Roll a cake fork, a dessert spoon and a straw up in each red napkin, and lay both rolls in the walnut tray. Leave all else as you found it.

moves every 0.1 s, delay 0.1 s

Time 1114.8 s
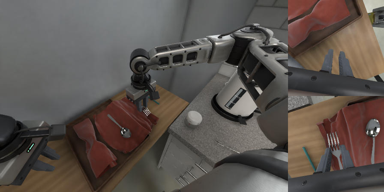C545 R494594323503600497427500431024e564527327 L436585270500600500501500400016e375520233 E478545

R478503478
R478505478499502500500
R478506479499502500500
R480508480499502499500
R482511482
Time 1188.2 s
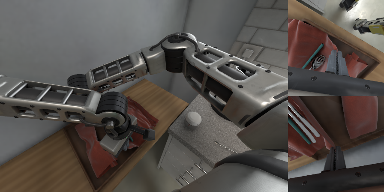C545 R444601327482593532413500451002e522531323 L482601287500600500453500412002e413527278 E478545

R500500501500498500500 L501499501500502500500
R501499501500496501500 L502498502500505500500
R502498502501493501500 L503497503500507500500
R502497504501490500500 L504497504500509499500
R503497505500489500500 L505497504500511499500
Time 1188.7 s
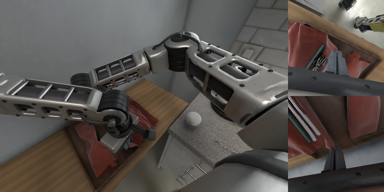C545 R444600328479593531418501442002e524530324 L483600288500600500445500417002e413527279 E478545

R504497505500488501500 L506497504500511500500
R505498505500488501500 L506498505500512500500
R505499505500488500500 L506499506500512500500
R505500506500487500500 L506500506500512500500
R505500506500487500500 L507501506500512500500
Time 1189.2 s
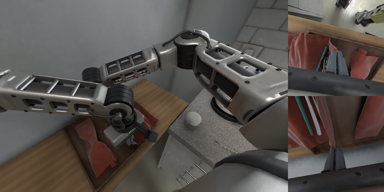C545 R447599331472593525434500425002e532530326 L486599291500600500427500431002e417527280 E478545

R506501506500488500500 L507501506500512499500
R507501506500488500500 L506500506500512499500
R506502507500487500500 L505500506500512500500
R506502508500487501500 L505501506500512500500
R507503507500488500500 L505502506500512500500
